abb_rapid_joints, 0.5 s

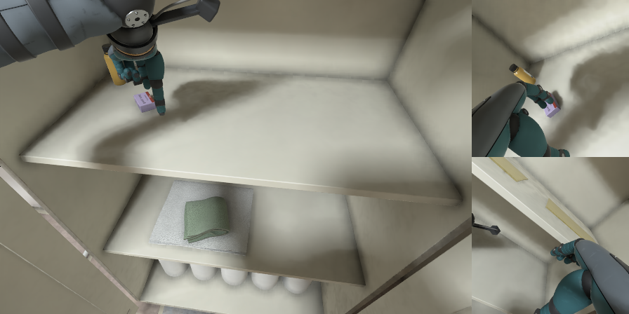R joints 170 16 -88 76 107 -108 62, 291 -34 1314, 32 -8 -94, 94 -6 33, 96, tips 15 -12 123, 21 106 124, 4 106 125, -13 107 122, -28 104 102. L joints 122 42 -104 94 73 -90 80, 530 221 1017, 6 4 -100, -85 -53 -7, 76, tips 15 -1 124, 23 -92 126, 6 -93 125, -10 -40 66, -22 -39 60. Torso joints 619. Camera 134 12 1263, 70 9 -71, 13 -99 0
T_ROB_R: MoveAbsJ [169.6,15.9,-87.8,75.8,107.3,-108.5,62.3], vmax, fine, tool0;
T_ROB_R: g_MoveTo 96.0;
T_ROB_R: Set_thumb [14.9,-12.0,123.1];
T_ROB_R: Set_index [21.1,105.6,124.2];
T_ROB_R: Set_middle [3.9,106.3,125.3];
T_ROB_R: Set_ring [-12.5,106.7,121.6];
T_ROB_R: Set_little [-28.2,104.4,102.2];
T_ROB_L: MoveAbsJ [121.8,42.1,-103.6,93.9,72.9,-90.3,79.7], vmax, fine, tool0;
T_ROB_L: g_MoveTo 75.9;
T_ROB_L: Set_thumb [14.6,-1.3,124.1];
T_ROB_L: Set_index [23.5,-92.0,125.5];
T_ROB_L: Set_middle [6.4,-92.5,125.3];
T_ROB_L: Set_ring [-10.0,-40.2,66.4];
T_ROB_L: Set_little [-21.7,-39.1,60.0];
Set_torso [619.1];

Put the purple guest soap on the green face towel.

T_ROB_R: MoveAbsJ [169.6,15.9,-87.7,75.8,107.3,-108.5,62.3], vmax, fine, tool0;
T_ROB_L: MoveAbsJ [117.3,40.8,-105.0,80.2,68.6,-85.7,74.4], vmax, fine, tool0;
T_ROB_L: g_MoveTo 75.7;
T_ROB_L: Set_thumb [14.8,-1.1,124.1];
T_ROB_L: Set_index [23.4,-92.1,125.5];
T_ROB_L: Set_middle [6.3,-91.8,125.5];
T_ROB_L: Set_ring [-10.0,-40.2,66.5];
T_ROB_L: Set_little [-21.5,-39.1,60.1];
